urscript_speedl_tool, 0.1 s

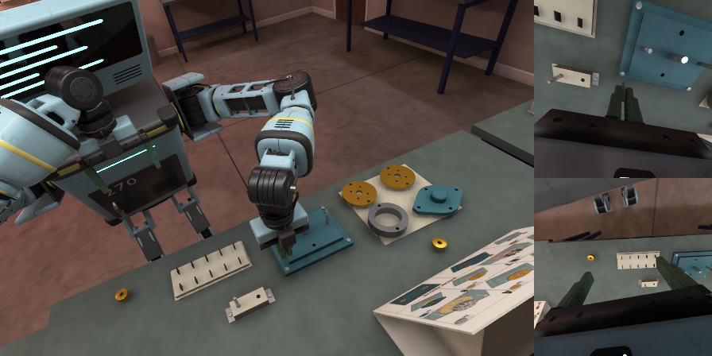R -372 378 484, 0 100 0, 84 0 54, 110. L -52 572 376, 0 100 0, 92 0 38, 7. Base. Camera 676, -11 67 74, 99 16 0

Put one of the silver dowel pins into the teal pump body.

speedl(in_tool([0.000, 0.000, 0.000, 0.00, 0.00, 0.00]), a=5) # right
rq_move(0) # right
speedl(in_tool([0.062, 0.172, 0.007, 0.00, 0.00, 0.00]), a=5) # left
rq_move(255) # left
set_base([0.000, 0.000, 0.00])
